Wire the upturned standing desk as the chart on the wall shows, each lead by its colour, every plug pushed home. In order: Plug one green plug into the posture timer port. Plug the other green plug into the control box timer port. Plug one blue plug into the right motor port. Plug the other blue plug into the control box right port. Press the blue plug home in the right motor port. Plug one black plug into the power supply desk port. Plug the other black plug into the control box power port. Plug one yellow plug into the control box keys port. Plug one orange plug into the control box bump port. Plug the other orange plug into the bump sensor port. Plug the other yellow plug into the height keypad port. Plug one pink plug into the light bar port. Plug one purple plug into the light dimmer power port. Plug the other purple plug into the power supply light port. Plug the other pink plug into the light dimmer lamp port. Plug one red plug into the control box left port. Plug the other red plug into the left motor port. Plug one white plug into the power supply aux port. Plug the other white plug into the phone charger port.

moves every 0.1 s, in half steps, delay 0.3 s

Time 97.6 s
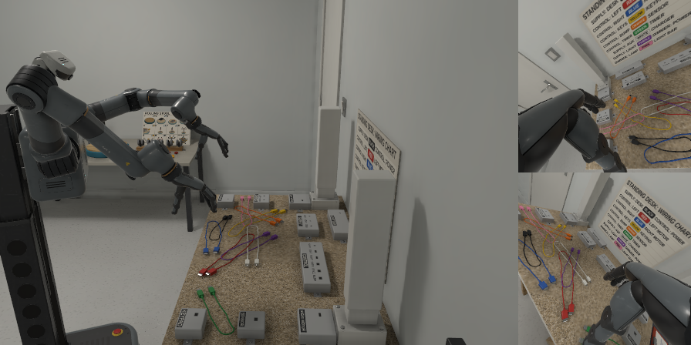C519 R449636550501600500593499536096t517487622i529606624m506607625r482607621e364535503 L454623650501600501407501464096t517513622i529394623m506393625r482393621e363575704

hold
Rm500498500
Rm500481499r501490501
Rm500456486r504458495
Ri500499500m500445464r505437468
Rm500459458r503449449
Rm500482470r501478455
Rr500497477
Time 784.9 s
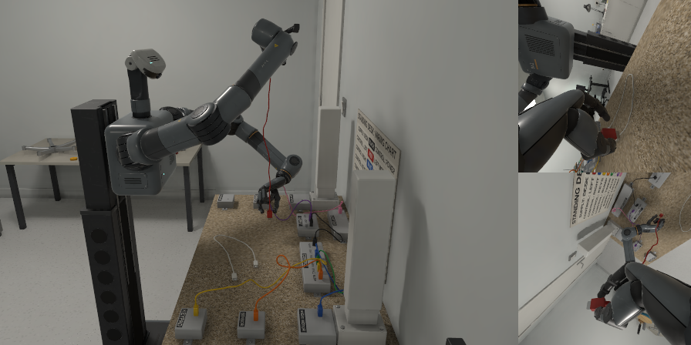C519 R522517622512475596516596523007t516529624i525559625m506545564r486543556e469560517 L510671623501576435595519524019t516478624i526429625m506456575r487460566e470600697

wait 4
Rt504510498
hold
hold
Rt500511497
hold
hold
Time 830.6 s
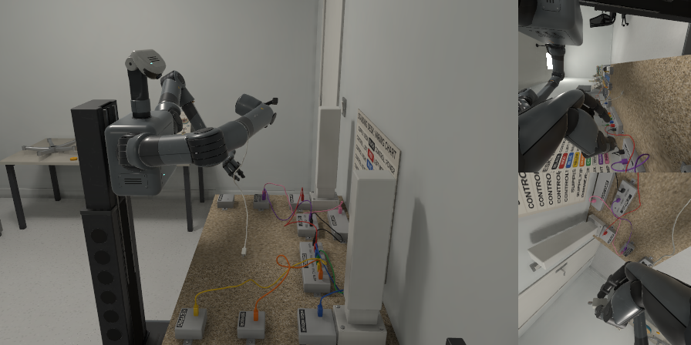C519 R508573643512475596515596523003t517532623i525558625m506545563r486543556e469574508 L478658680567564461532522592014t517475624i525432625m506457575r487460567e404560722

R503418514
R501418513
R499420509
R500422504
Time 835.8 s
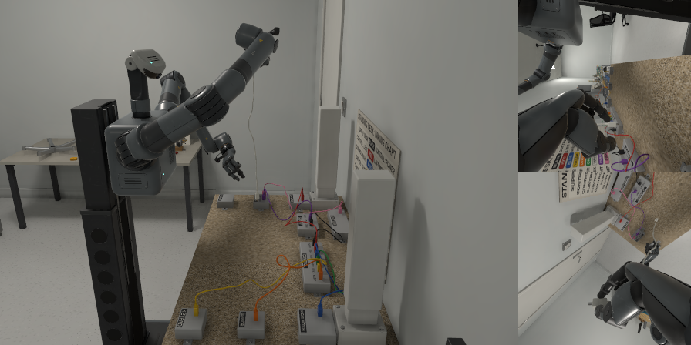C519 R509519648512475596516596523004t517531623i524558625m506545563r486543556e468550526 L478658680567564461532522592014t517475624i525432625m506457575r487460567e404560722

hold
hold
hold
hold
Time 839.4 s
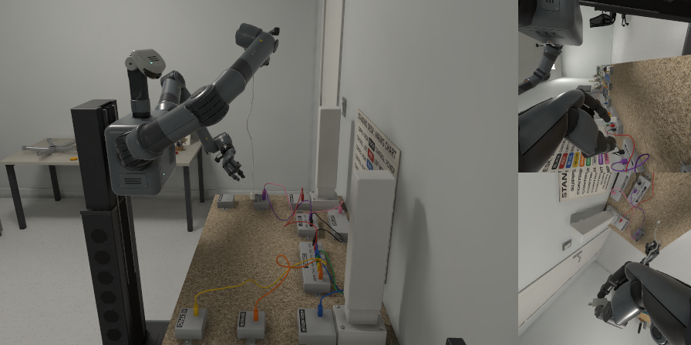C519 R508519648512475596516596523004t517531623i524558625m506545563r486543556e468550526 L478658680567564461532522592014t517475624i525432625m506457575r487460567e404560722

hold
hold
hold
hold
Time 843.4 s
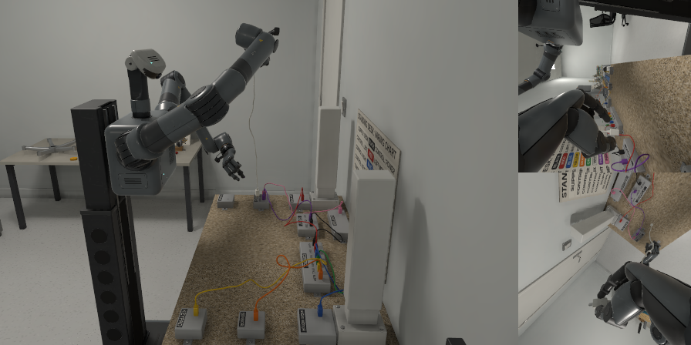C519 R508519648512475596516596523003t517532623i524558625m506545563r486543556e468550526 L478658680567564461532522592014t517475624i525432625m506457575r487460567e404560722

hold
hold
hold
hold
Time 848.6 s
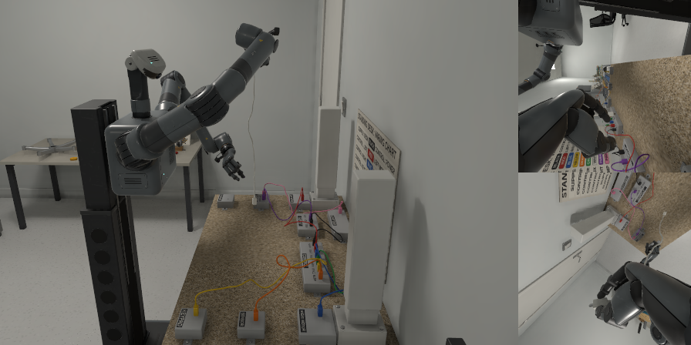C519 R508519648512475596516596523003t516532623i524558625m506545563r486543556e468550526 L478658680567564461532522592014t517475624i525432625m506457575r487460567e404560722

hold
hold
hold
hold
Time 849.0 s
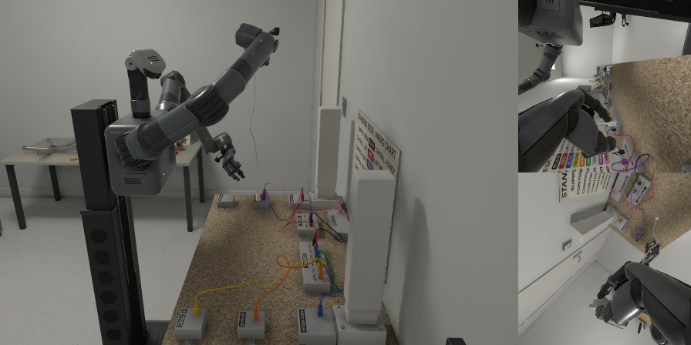C519 R508519648512475596516596523003t516532623i524558625m506545563r486543556e468550526 L478658680567564461532522592014t517475624i525432625m506457575r487460567e404560722

hold
hold
hold
hold
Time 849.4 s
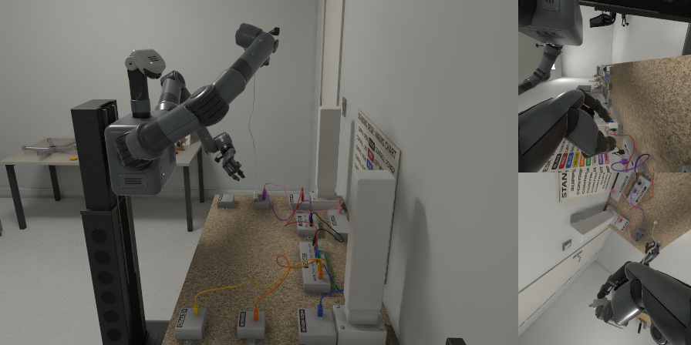C519 R508519648512475596516596523003t516532623i524558625m506545563r486543556e468550526 L478658680567564461532522592014t517475624i525432625m506457575r487460567e404560722

hold
hold
hold
Rt501509498
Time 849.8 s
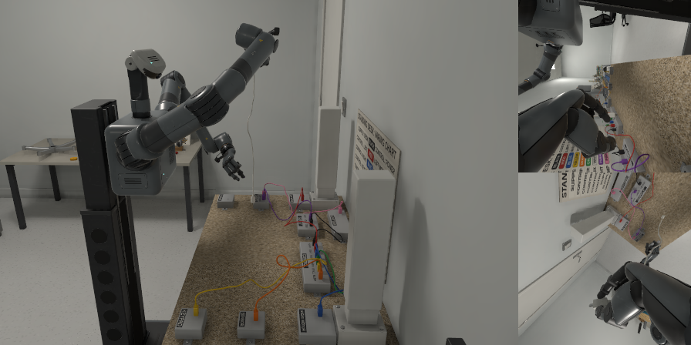C519 R508519648512475596516596523003t516532623i524558625m506545563r486543556e468550526 L478658680567564461532522592014t517475624i525432625m506457575r487460567e404560722

hold
hold
hold
hold
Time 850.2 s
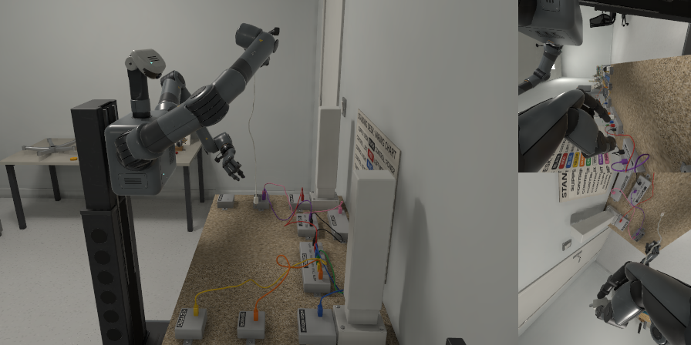C519 R508519648512475596516596523003t515532623i524558625m506545563r486543556e468550526 L478658680567564461532522592014t517475624i525432625m506457575r487460567e404560722

hold
hold
hold
hold
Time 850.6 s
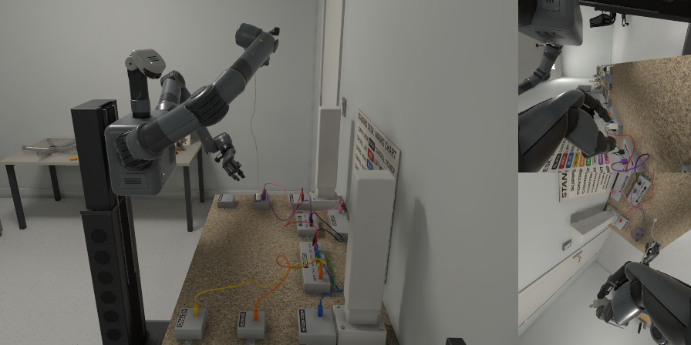C519 R509519648512475596516596523003t514532623i524558625m506545563r486543556e468550526 L478658680567564461532522592014t517475624i525432625m506457575r487460567e404560722

hold
hold
hold
hold
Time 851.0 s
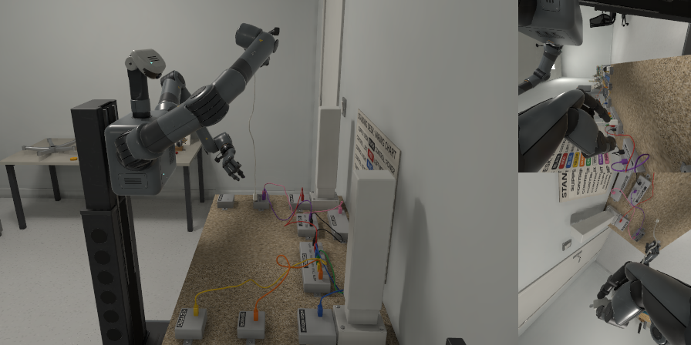C519 R508519648512475596516596523003t514532623i524558625m506545563r486543556e468550526 L478658680567564461532522592014t517475624i525432625m506457575r487460567e404560722

hold
hold
hold
hold
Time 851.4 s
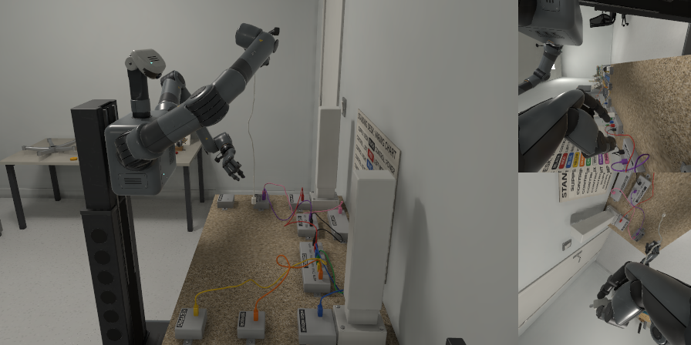C519 R508519648512475596516596523003t514532623i524558625m506545563r486543556e468550526 L478658680567564461532522592014t517475624i525432625m506457575r487460567e404560722

hold
hold
hold
hold
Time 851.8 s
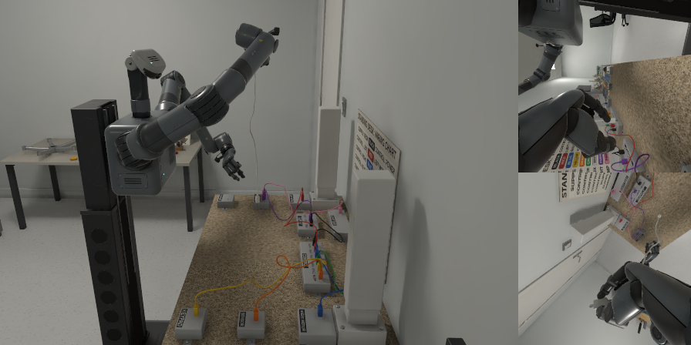C519 R508519648512475596516596523003t514532623i524558625m506545563r486543556e468550526 L478658680567564461532522592014t517475624i525432625m506457575r487460567e404560722

hold
hold
hold
hold
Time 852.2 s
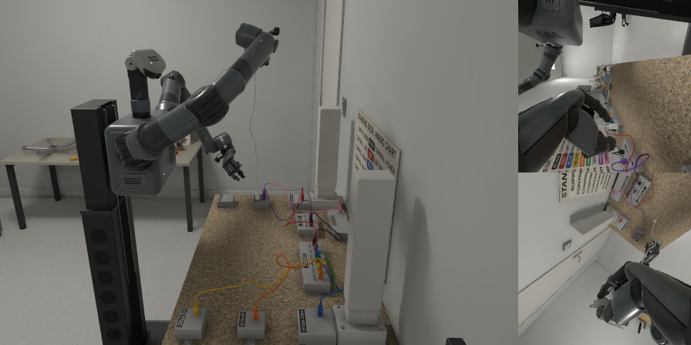C519 R508519648512475596516596523003t514532623i524558625m506545563r486543556e468550526 L478658680567564461532522592014t517475624i525432625m506457575r487460567e404560722

hold
hold
hold
hold
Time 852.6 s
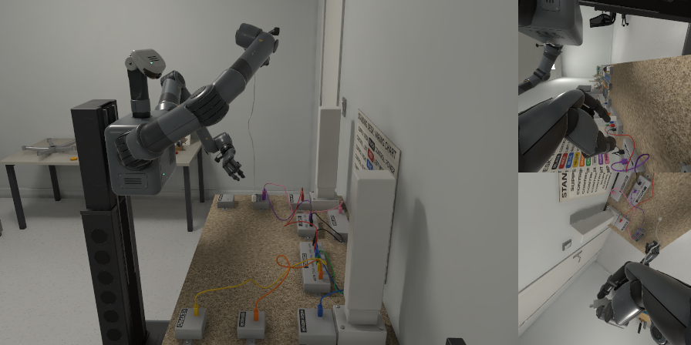C519 R508519648512475596516596523003t514532623i524558625m506545563r486543556e468550526 L478658680567564461532522592014t517475624i525432625m506457575r487460567e404560722

hold
hold
hold
hold
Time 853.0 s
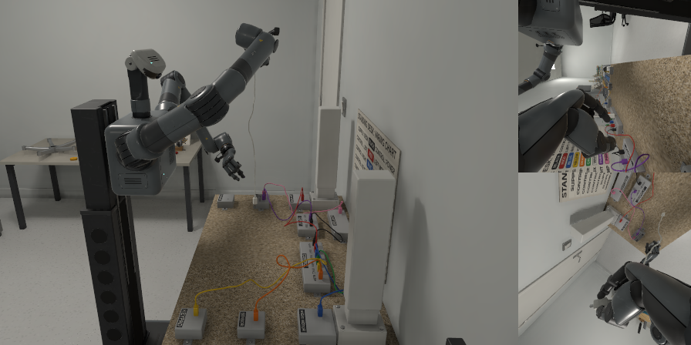C519 R508519648512475596516596523003t514532623i524558625m506545563r486543556e468550526 L478658680567564461532522592014t517475624i525432625m506457575r487460567e404560722

hold
hold
hold
hold
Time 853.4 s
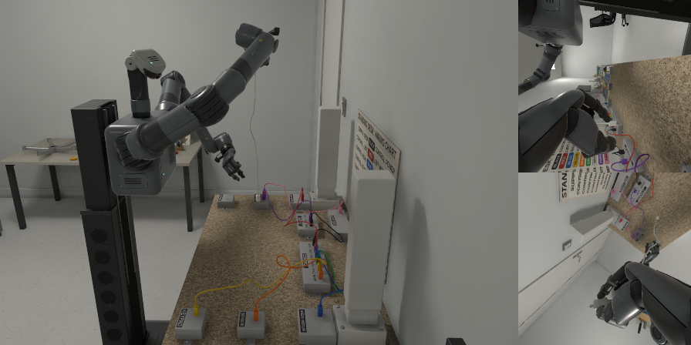C519 R508519648512475596516596523003t514532623i524558625m506545563r486543556e468550526 L478658680567564461532522592014t517475624i525432625m506457575r487460567e404560722

hold
hold
hold
hold
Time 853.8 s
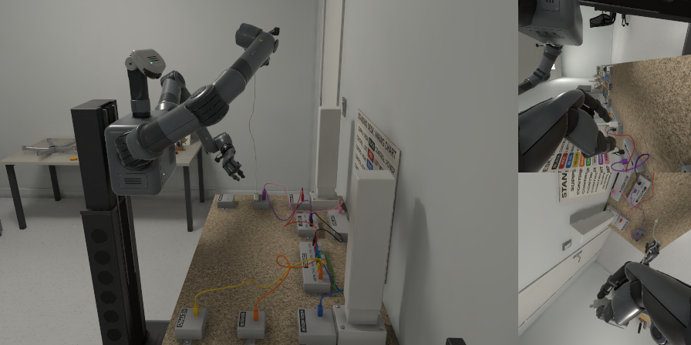C519 R508519648512475596516596523003t514532623i524558625m506545563r486543556e468550526 L478658680567564461532522592014t517475624i525432625m506457575r487460567e404560722

Rt504509498
hold
hold
hold
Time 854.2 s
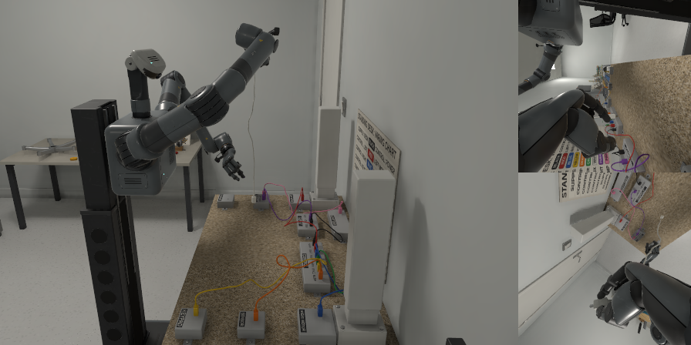C519 R508519648512475596516596523003t514532623i524558625m506545563r486543556e468550526 L478658680567564461532522592014t517475624i525432625m506457575r487460567e404560722

hold
hold
hold
hold
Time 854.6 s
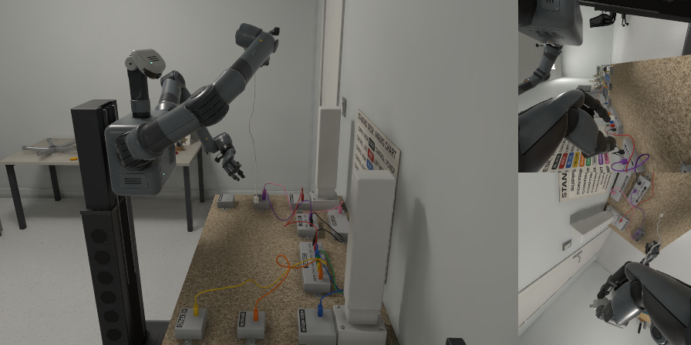C519 R508519648512475596516596523003t515532623i524558625m506545563r486543556e468550526 L478658680567564461532522592014t517475624i525432625m506457575r487460567e404560722

hold
hold
hold
hold
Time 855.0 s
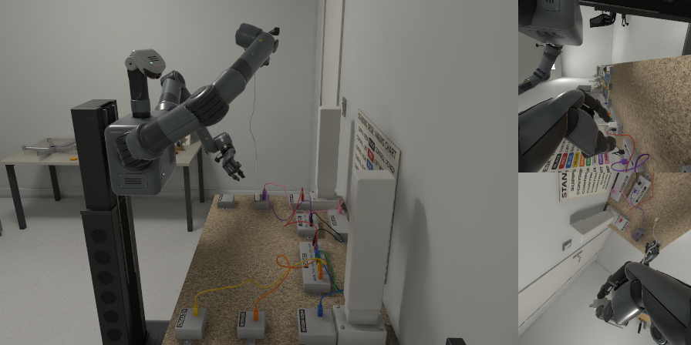C519 R509519648512475596516596523003t515532623i524558625m506545563r486543556e468550526 L478658680567564461532522592014t517475624i525432625m506457575r487460567e404560722

hold
hold
hold
hold
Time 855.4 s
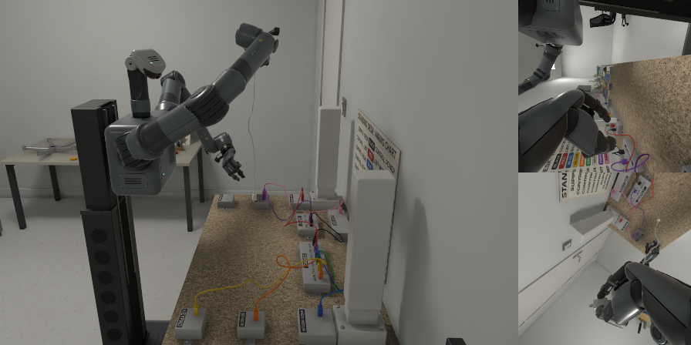C519 R508519648512475596516596523003t515532623i524558625m506545563r486543556e468550526 L478658680567564461532522592014t517475624i525432625m506457575r487460567e404560722

hold
hold
hold
hold
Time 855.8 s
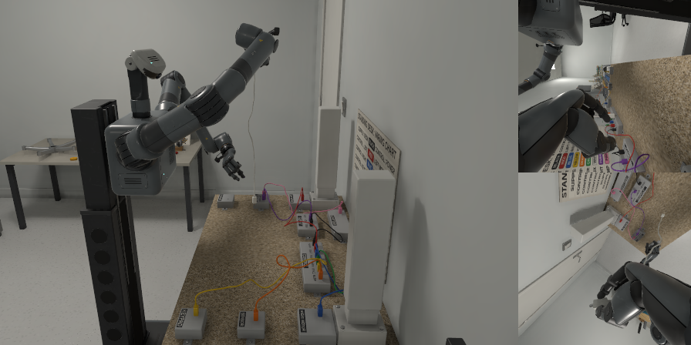C519 R508519648512475596516596523003t515532623i524558625m506545563r486543556e468550526 L478658680567564461532522592014t517475624i525432625m506457575r487460567e404560722

hold
hold
hold
hold
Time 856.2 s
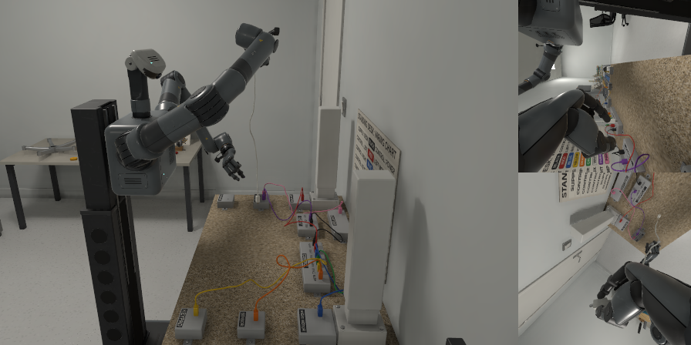C519 R508519648512475596516596523003t515532623i524558625m506545563r486543556e468550526 L478658680567564461532522592014t517475624i525432625m506457575r487460567e404560722

hold
hold
hold
hold
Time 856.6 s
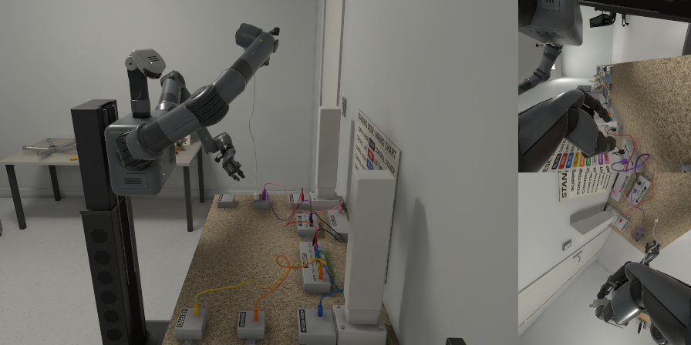C519 R508519648512475596516596523003t515532623i524558625m506545563r486543556e468550526 L478658680567564461532522592014t517475624i525432625m506457575r487460567e404560722

hold
hold
hold
hold
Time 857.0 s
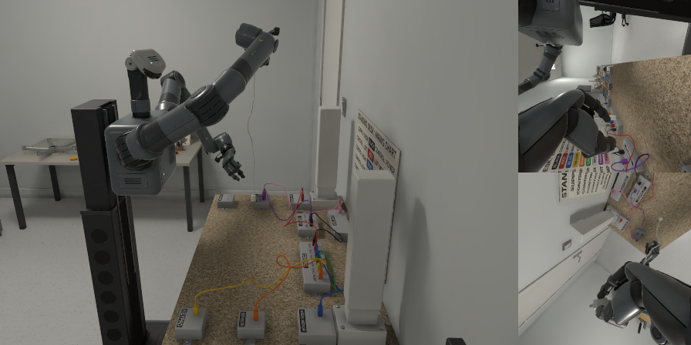C519 R508519648512475596516596523003t515532623i524558625m506545563r486543556e468550526 L478658680567564461532522592014t517475624i525432625m506457575r487460567e404560722

hold
hold
hold
hold
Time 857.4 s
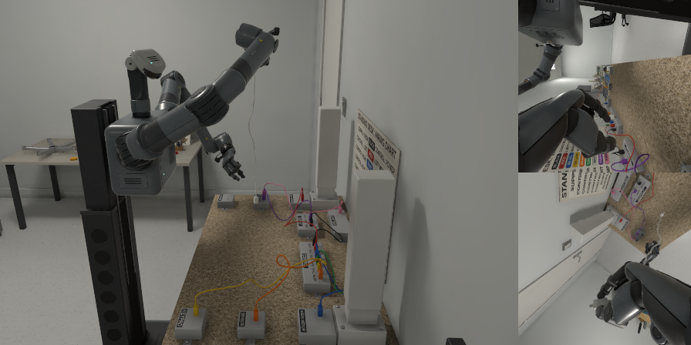C519 R508519648512475596516596523003t515532623i524558625m506545563r486543556e468550526 L478658680567564461532522592014t517475624i525432625m506457575r487460567e404560722

hold
hold
hold
hold
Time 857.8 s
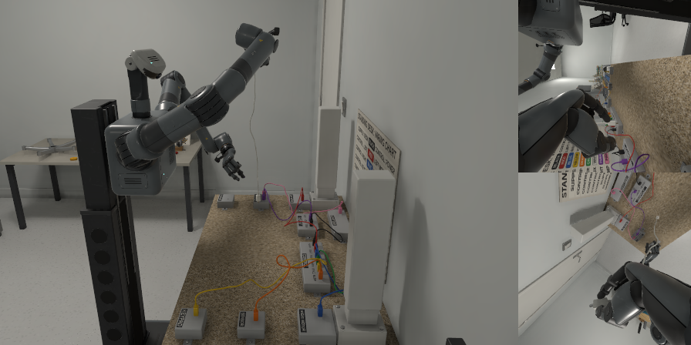C519 R508519648512475596516596523003t515532623i524558625m506545563r486543556e468550526 L478658680567564461532522592014t517475624i525432625m506457575r487460567e404560722

hold
hold
hold
hold
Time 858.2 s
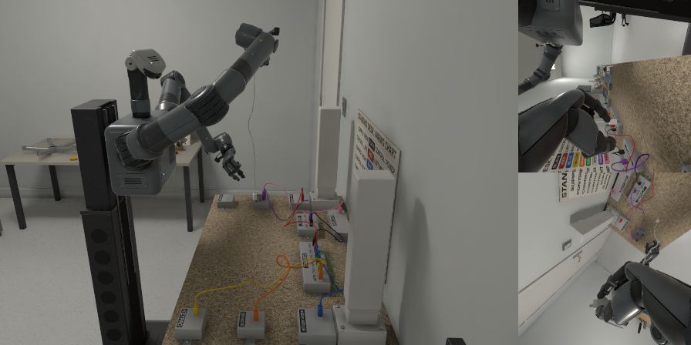C519 R508519648512475596516596523003t515532623i524558625m506545563r486543556e468550526 L478658680567564461532522592014t517475624i525432625m506457575r487460567e404560722

hold
hold
hold
hold
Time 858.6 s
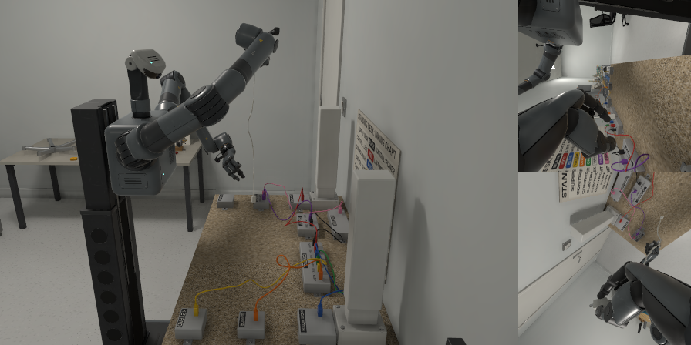C519 R508519648512475596516596523003t515532623i524558625m506545563r486543556e468550526 L478658680567564461532522592014t517475624i525432625m506457575r487460567e404560722

hold
hold
hold
hold
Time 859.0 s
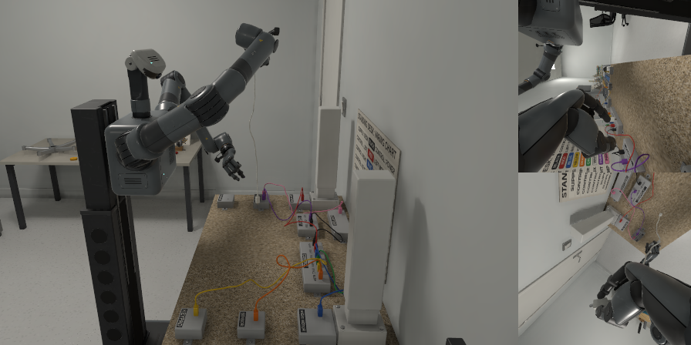C519 R508519648512475596516596523003t515532623i524558625m506545563r486543556e468550526 L478658680567564461532522592014t517475624i525432625m506457575r487460567e404560722

hold
hold
hold
hold
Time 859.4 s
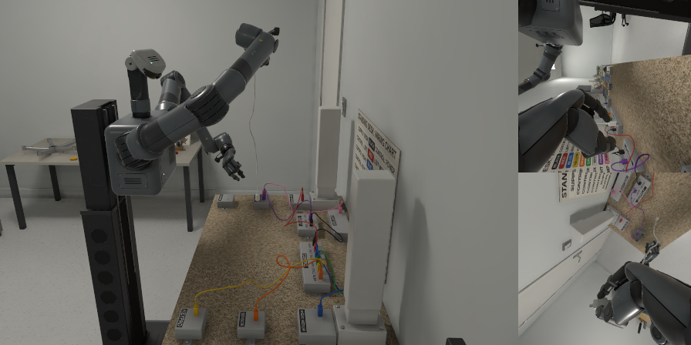C519 R508519648512475596516596523003t515532623i524558625m506545563r486543556e468550526 L478658680567564461532522592014t517475624i525432625m506457575r487460567e404560722

hold
hold
hold
hold
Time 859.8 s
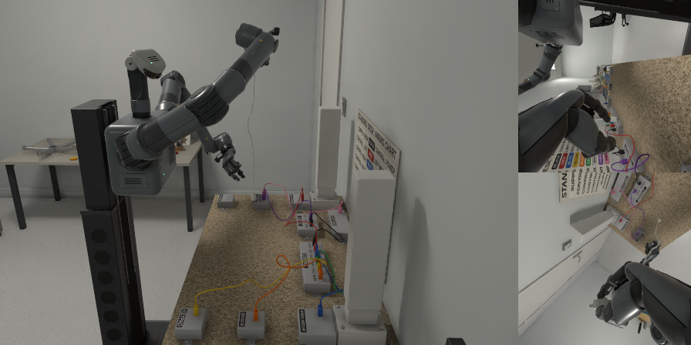C519 R508519648512475596516596523003t515532623i524558625m506545563r486543556e468550526 L478658680567564461532522592014t517475624i525432625m506457575r487460567e404560722

hold
hold
hold
hold
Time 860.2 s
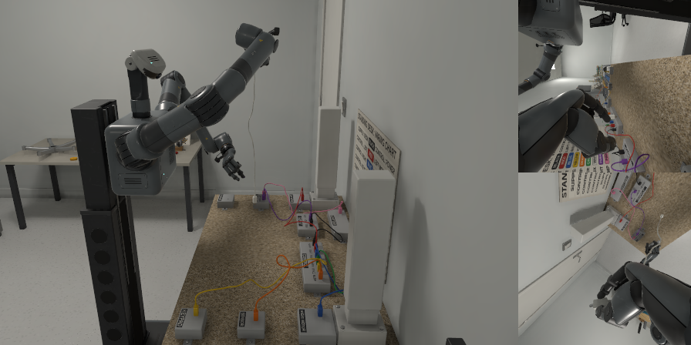C519 R508519648512475596516596523003t515532623i524558625m506545563r486543556e468550526 L478658680567564461532522592014t517475624i525432625m506457575r487460567e404560722

hold
hold
hold
hold
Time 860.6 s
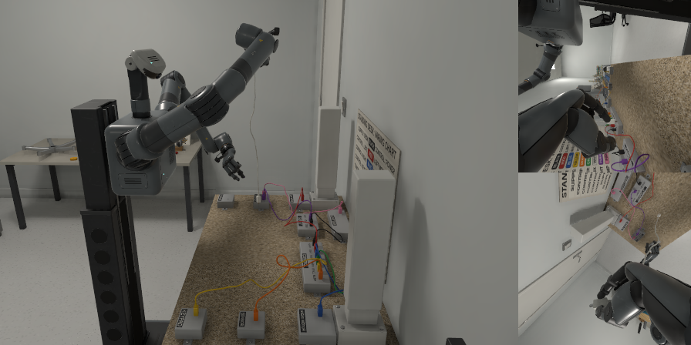C519 R508519648512475596516596523003t515532623i524558625m506545563r486543556e468550526 L478658680567564461532522592014t517475624i525432625m506457575r487460567e404560722

hold
hold
hold
hold
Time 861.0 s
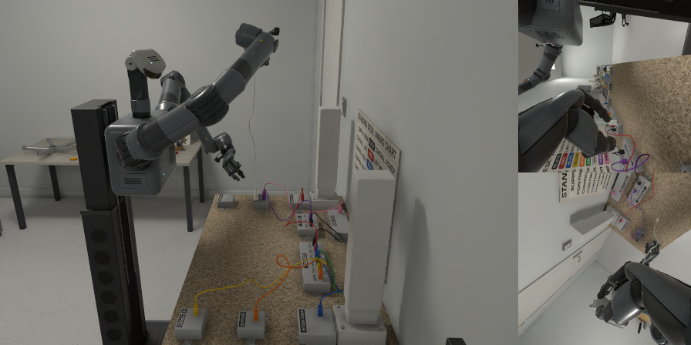C519 R508519648512475596516596523003t515532623i524558625m506545563r486543556e468550526 L478658680567564461532522592014t517475624i525432625m506457575r487460567e404560722

hold
hold
hold
hold
